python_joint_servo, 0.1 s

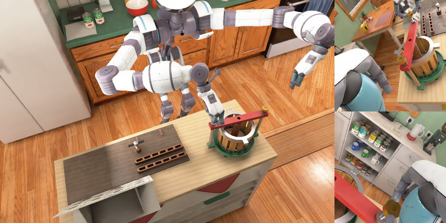R joints 128 40 -84 104 67 -82 62, 788 -83 287, 0 0 -100, 100 5 0, 14, tips 24 34 133, 26 81 135, 8 56 79. L joints 130 57 -80 77 116 -81 -39, 793 366 357, 0 0 -100, -46 89 0, 23, tips 22 -28 153, 22 -88 155, 9 -54 92. Torso joints 420. Base. Camera 1396 -500 1252, -60 18 -78, 36 93 -6
right.servo_j([2.231, 0.695, -1.466, 1.816, 1.170, -1.430, 1.087])
right.gripper.move(0.014)
right.move_thumb(0.024, 0.034, 0.133)
right.move_index(0.026, 0.081, 0.135)
right.move_middle(0.008, 0.056, 0.079)
left.servo_j([2.273, 0.996, -1.405, 1.347, 2.022, -1.421, -0.676])
left.gripper.move(0.023)
left.move_thumb(0.022, -0.028, 0.153)
left.move_index(0.022, -0.088, 0.155)
left.move_middle(0.009, -0.054, 0.092)
torso.move(0.420)
base.move(0.000, 0.000, 0.000)

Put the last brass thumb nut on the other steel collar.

right.servo_j([2.228, 0.696, -1.466, 1.823, 1.166, -1.430, 1.093])
right.gripper.move(0.000)
right.move_thumb(0.024, 0.040, 0.131)
right.move_index(0.027, 0.074, 0.133)
left.gripper.move(0.022)
left.move_thumb(0.022, -0.027, 0.153)
left.move_middle(0.009, -0.054, 0.093)
